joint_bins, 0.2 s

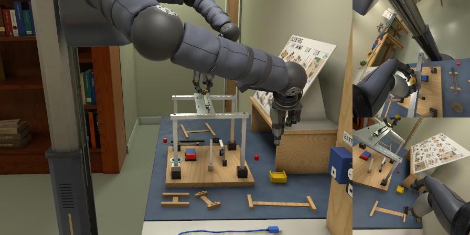R joints 51 56 -72 80 117 -48 -73, 529 -261 1034, 4 13 -99, 31 94 14, 44, tips 15 18 124, 24 76 125, 6 76 125, -10 40 66, -21 39 60. L joints 86 35 -116 101 122 -62 -99, 369 108 1077, 0 -1 -100, 85 53 0, 16, tips 15 -30 124, 24 -61 125, 6 -62 126, -10 -42 56, -22 -42 51. Torso joints 941. Base. Camera 251 -1112 1362, 1 95 -30, 100 -2 -2

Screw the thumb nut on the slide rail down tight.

128 128 128 128 128 128 128 117 128 128 128 128 128 128 128 128 128 128 128 128 128 128 128 128 128 128 128 128 128 128 4 127 128 128 128 128 128 128 129 127 128 128 128 128 128 128 128 128 128 128
